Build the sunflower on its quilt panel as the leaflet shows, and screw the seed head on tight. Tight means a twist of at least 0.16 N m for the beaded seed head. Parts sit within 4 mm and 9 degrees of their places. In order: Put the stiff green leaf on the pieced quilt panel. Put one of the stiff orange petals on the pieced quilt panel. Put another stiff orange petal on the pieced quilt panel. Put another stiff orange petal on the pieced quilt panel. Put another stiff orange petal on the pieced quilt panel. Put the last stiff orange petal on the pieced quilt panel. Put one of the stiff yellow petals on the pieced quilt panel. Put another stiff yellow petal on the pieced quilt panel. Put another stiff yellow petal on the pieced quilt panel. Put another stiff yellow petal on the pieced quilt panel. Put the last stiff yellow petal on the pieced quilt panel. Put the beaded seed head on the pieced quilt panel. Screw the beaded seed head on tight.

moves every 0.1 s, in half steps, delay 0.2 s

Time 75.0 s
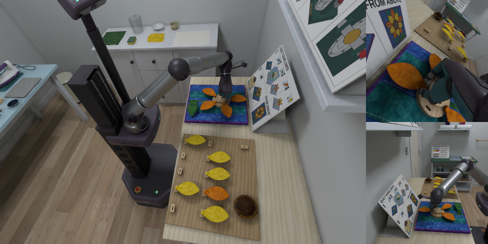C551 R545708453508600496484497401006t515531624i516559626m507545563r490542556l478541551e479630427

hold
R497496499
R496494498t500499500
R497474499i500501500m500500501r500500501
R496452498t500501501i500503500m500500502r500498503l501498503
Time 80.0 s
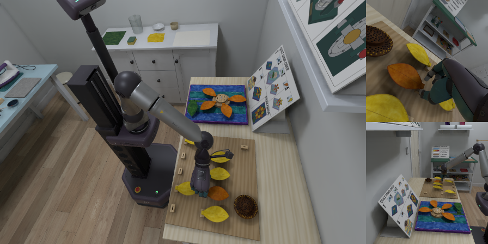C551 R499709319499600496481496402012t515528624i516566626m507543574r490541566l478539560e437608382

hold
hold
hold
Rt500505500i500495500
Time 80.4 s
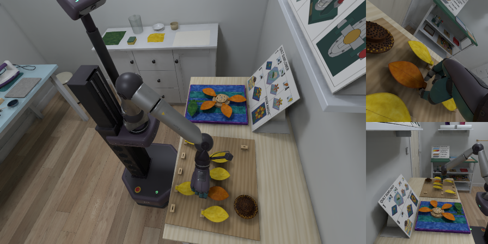C551 R499712319499600496481496402012t515528624i516566626m507543574r490541566l478539560e438609381

hold
Rt500505500i500495500
Rt500505500i500494500
Rt500505500i500498500
Rt500504498i501495498
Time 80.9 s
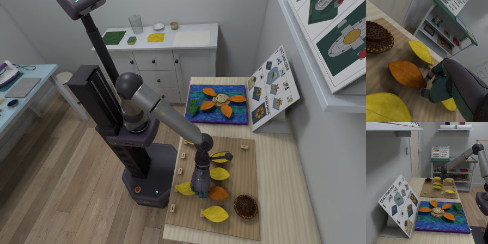C551 R499712319499600496481496402006t515532625i516562626m507543574r490541566l478539560e438609381

Rt501509496i502490496m500500498r500500498l500500498
Rt501514495i502485495m500500497r500500497l501500497
R498498501t501515495i502485495m500500497
R498494501m500500497r500500497l501501497
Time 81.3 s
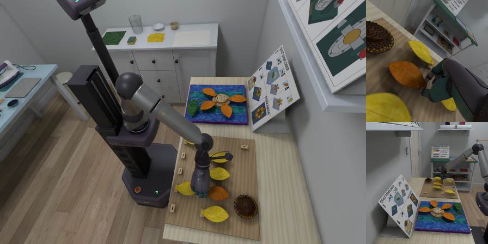C551 R499712318499600496481496402005t515532624i516561626m507544574r490541565l478539559e438609381

R497486502i502488495m500500497r500500497
R498464501m500500497l500500498
R499442503m500500497r500501497l500500498
R500422509
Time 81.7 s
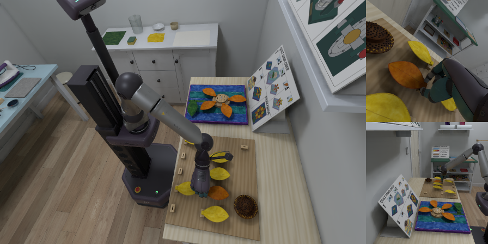C551 R499711319499600496481496402003t515533624i516559625m507544570r490541561l479540555e438609381

R503416521502496499500i502487496m500500497r500501497l500501498
R512426549501488497500e463474540
R521442582501478497500t502514496m500500497r500501498l500501498
R530464618499470498500
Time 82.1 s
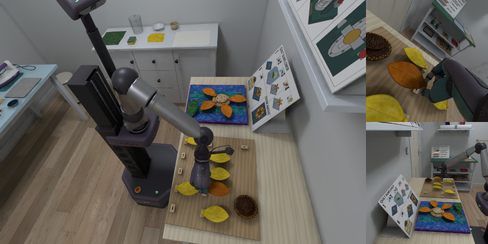C551 R499701320499600496482496402003t515533624i516559625m507544567r490541558l479540553e434606386

R538478644499464498500
R539490657501460497500m500501499r500501499l500501499
R536496661501458497500
R534498660501458497500
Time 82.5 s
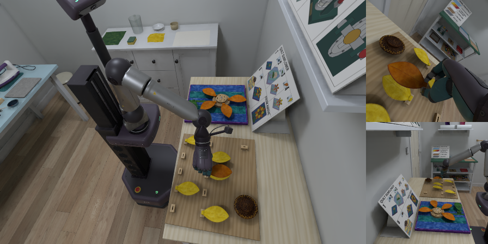C551 R504693337501600495497496400003t515534624i516559625m507544564r490542556l478541551e428601395

R535498662501458497500
R536502664501460497500e485494527
R539504666503460498500
R542504663503458498500
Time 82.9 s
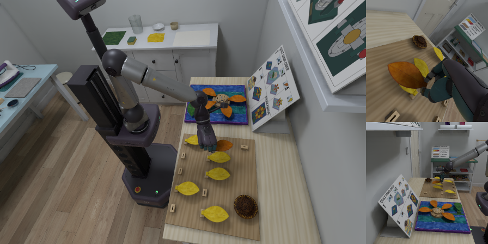C551 R511693364503600496521495402003t515534624i516559625m507545563r490543556l478542551e424598404

R544500662503458498500
R543498660502458496500
R543498660502458496500
R543498660503458498500e546510492
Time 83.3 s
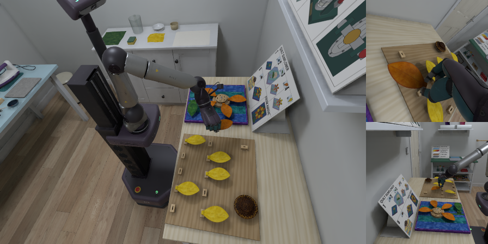C551 R518693392505600498543496410003t515534624i516559625m507545563r490543556l478542551e424598407

R543498660503460498500
R543496657503460498500
R543498657503458498500
R543496660503458498500e577526507
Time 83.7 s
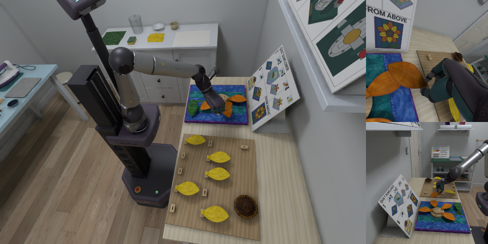C551 R526693419507600500564496423003t515534624i516559625m507545563r490543556l478542551e431600406

R540496659503458498500e582530511
R537498649502462496500e581532516
R532502629502468496500e572534521
R526516594502476499500e559530519
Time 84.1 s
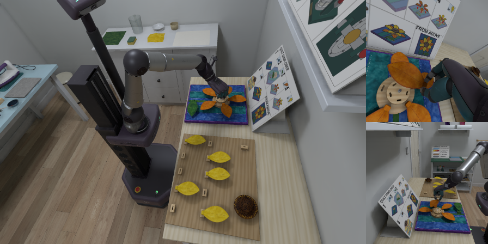C551 R533693446507600503580497440003t515534624i516559625m507545563r490543556l478542551e444604407

R516532557502484499500e546526515
R509546525e536520511
R503552510e530518508
R498544501
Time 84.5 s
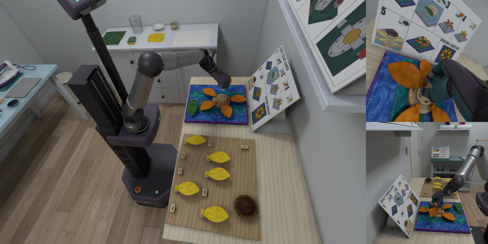C551 R538695464507600505588496454003t515534624i516559625m507545563r490543556l478542551e455609410

R497530499
hold
hold
hold
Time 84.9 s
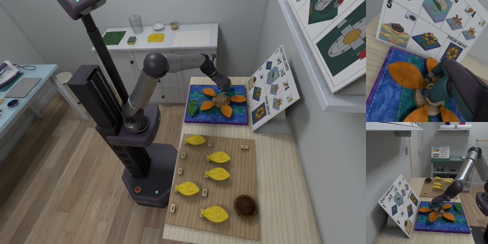C551 R539703465507600505589496455003t515534624i516559625m507545563r490543556l478542551e459611412

hold
hold
R498498497
R497498495
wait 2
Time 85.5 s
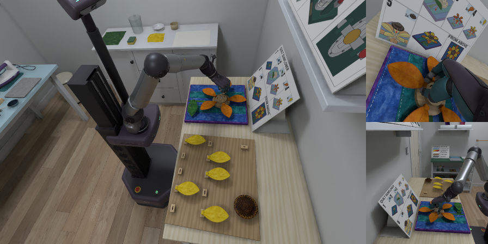C551 R539703465507600505589496455003t515534624i516559625m507545563r490543556l478542551e459611412

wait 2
R501502497502502499500
R502506496
R502510496
R501510497
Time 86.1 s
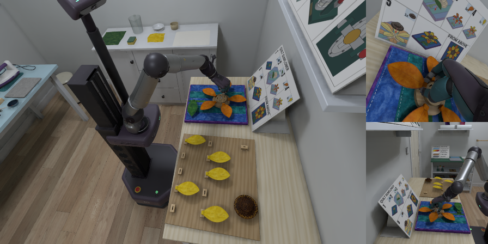C551 R539703465507600506589496455003t515534624i516559625m507545563r490543556l478542551e459611411

R497512499
R497512499
R497512499
R497512499
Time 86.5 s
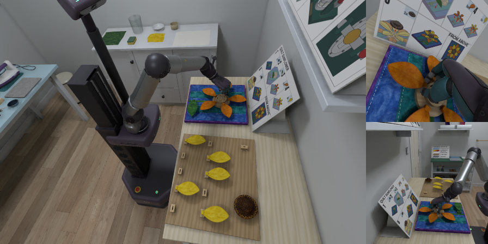C551 R539705464507600506589496454003t515534624i516559625m507545563r490543556l478542551e460612412

R499514498
R499514498
R498512497
R496508498
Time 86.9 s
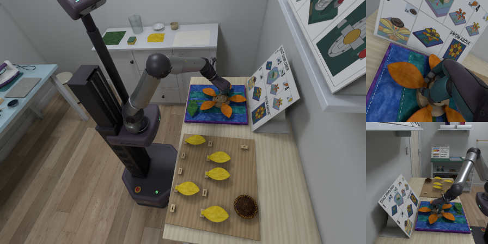C551 R539708465507600506589496454003t515534624i516559625m507545563r490543556l478542551e461613412

hold
R499498498
hold
hold
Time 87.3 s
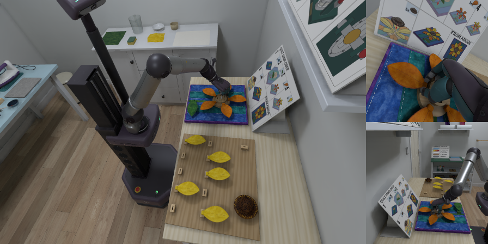C551 R539708465508600506589496454003t515534624i516560625m507545563r490543556l478542551e462613412

hold
hold
Rt501508498i501492498
Rt500501500i500499500
Rt500498500i500502500
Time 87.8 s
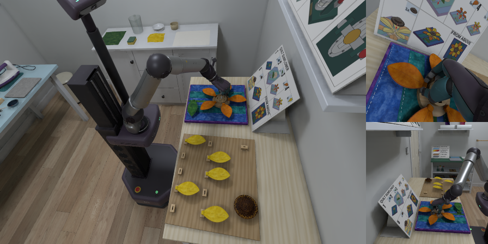C551 R539708465507600506589496454004t515534624i516559625m507545563r490543556l478542551e462613412

Rt500496500i500504500
hold
Rt500498500
hold
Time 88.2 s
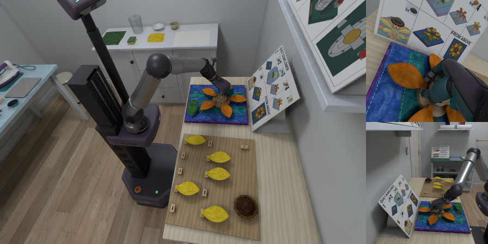C551 R539708465507600506589496454008t515531624i516563626m507545563r490543556l478542551e461613412

hold
R497496499
R497492499t500498500
R497478499
R500456496t501500500m500498503r500498504l501498503
R499438489t500501500m500497505r500499504l500499503
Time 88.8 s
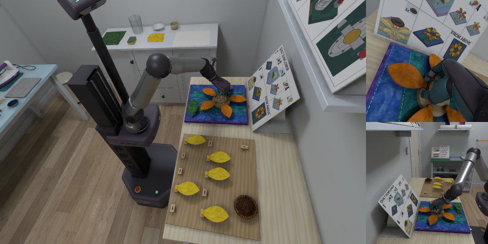C551 R539708465507600506589496454010t515529624i516564626m507545563r490543556l478542551e461613412

R494428478500504500500m499499507r500498507l501498506
R487434457500512500500l500499504
R477452423498524501500m500500504r500500504e447472480
R467472390498534501500t500498500i499502499m500500502r500500502l500500502e441472476
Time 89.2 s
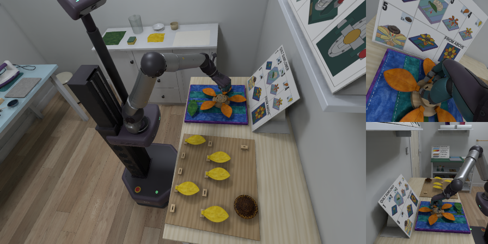C551 R539698463508600506588496453009t515530624i516564626m506543569r490541562l478540556e457610411

R459486367498540501500m500500502r500500502
R454492351497544502500i500501500m500500502l501500502
R452494343497548502500m500501502r500500501
R451496337498548504500
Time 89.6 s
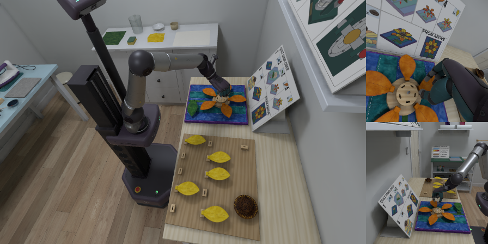C551 R534693444508600504578496437011t515528624i515566625m506543572r490540565l478540558e446605408

R451496337498548504500
R450494340498548504500e448486493
R452494343497548502500
R450496344497548502500
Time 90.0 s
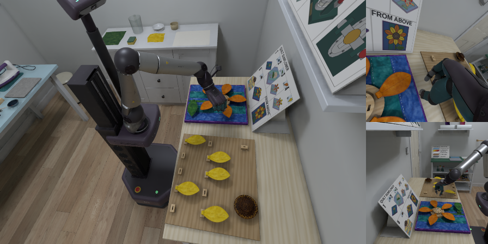C551 R526693417507600500558496418012t515528624i515566626m506544574r490541566l479540559e434600407

R450500342498548504500
R450502342498548504500
R452502339498548504500
R455500339498548504500
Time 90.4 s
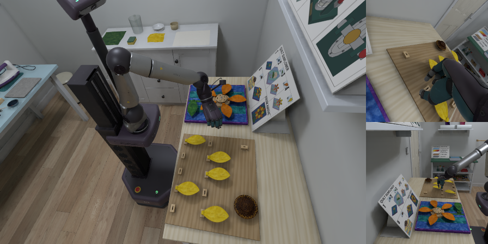C551 R518693391505600497533496406012t515528624i515566626m506544574r490541566l479540559e428599406

R454500338499548503500e511508464
R454502342499548503500
R456502346499546503500
R460510364499540503500
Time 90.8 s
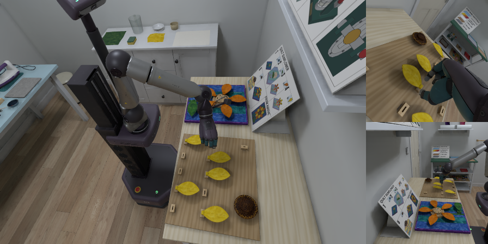C551 R511693364502600496506496400012t515528624i515566626m506544574r490541566l479540559e428599403

R467524394499532503500
R476540429498522501500
R487550461498512501500
R493550483
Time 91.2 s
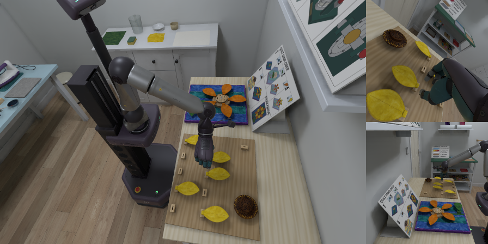C551 R505696343500600496483496402012t515528624i515566626m506544574r490541566l479540559e432602395

R497540495
R497524499
hold
hold
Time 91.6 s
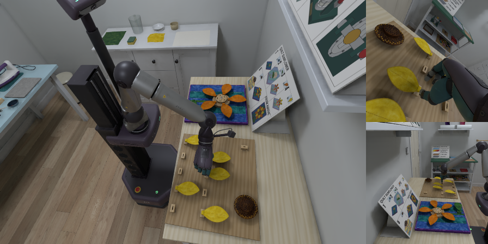C551 R504703339499600496480495402012t515528624i515566626m506544574r490541566l479540559e436604391

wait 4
R498500501
hold
hold
R495514503e500504491
R490526503500498500500
R490536503
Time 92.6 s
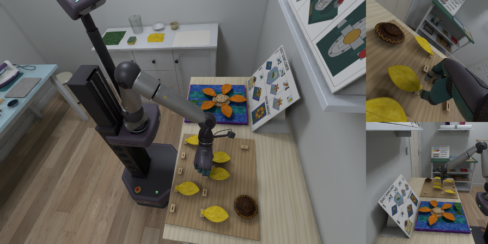C551 R504704339499600495480495402012t515528624i515566626m506544574r490541566l479540559e437605391

R492534502
R496528500
R497520499
R497510499
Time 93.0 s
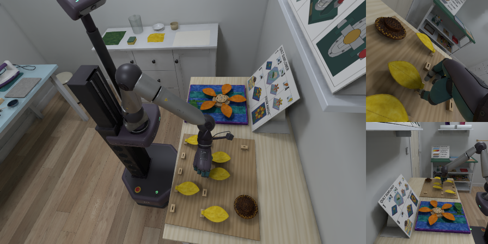C551 R503709340499600495481495402012t515528624i515566626m506544574r490541566l479540559e438606389

hold
hold
hold
Rt500504500i500495500
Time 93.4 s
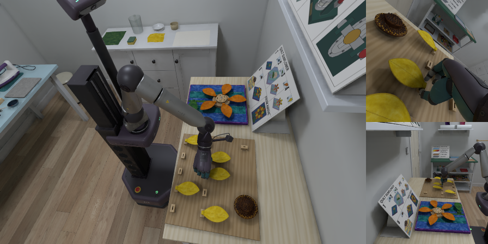C551 R502712339499600495481495402012t515528624i515566626m506544574r490541566l479540559e439606388

hold
Rt500504500i500494500
Rt500504500i500494500
Ri500496500
Ri501495498
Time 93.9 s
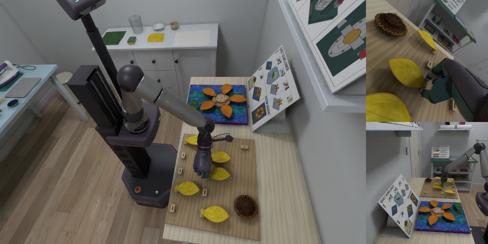C551 R502712339499600495481495402006t515532624i515561626m506544574r490541566l479540559e439606388

Rt501508497i502490496m500500498r500500498l500500498
Rt502513495i503485494m500500497r500500497
R498498501t501514495m500500497l501500497
R500492500t501515495m500500497r500500497
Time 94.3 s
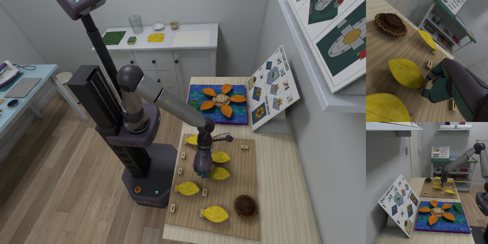C551 R502712339499600495481495402004t515532624i516559625m506544573r490541565l479540558e439606388

R498476501m500500497r500500497l501500498
R498454501t501514496m500500497l500500498
R498428504500498500500m500500497r500500497l500500498
R499408510
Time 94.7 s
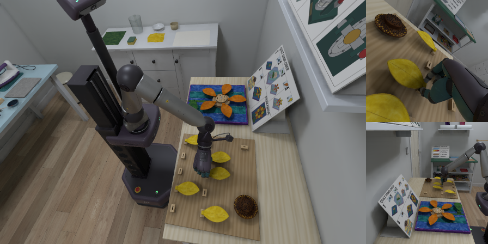C551 R503710339499600495481495402004t515533624i517558625m507544569r491540561l479540555e439606389

R507402533502494499500t502514496m500500497r499501497l500501498
R518408564502490499500
R530428601501482497500m500500497l500501498e467482544
R538454632499478498500e478486538
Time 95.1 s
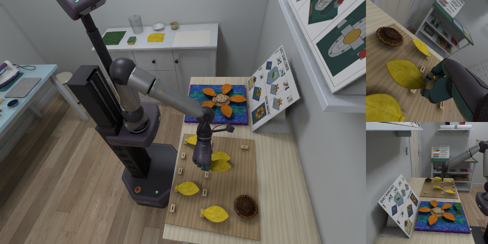C551 R503696342499600496483496402003t515533624i517558625m507544566r490541558l479540553e433602394

R542478651499476498500m500501498r500501499l500501499
R546490658501474497500
R547496660501474497500
R549500659502474496500t503514496r500502499
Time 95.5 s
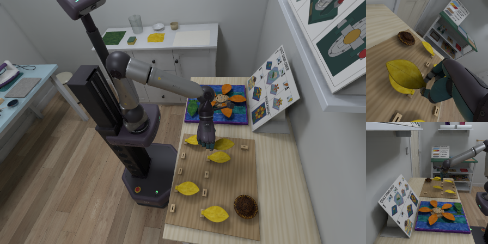C551 R510688364501600495495495400004t515533624i517558625m507545563r490542557l478541551e428600401

R549502659502474496500
R550502658502474496500e544512505
R549502659501472497500e555516503
R550500660501472497500e564520507
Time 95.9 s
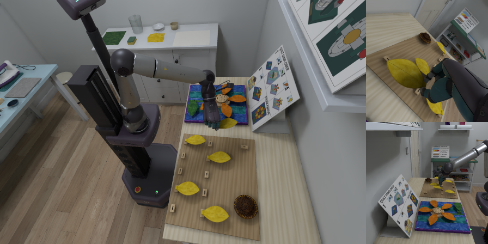C551 R519688391504600496510496401004t516533624i517558625m507545563r490543556l478542551e432600405

R549500663502474496500e571522515
R548500661502474496500e576526524
R546502662502474496500e578532532
R544502662502474496500e580536540
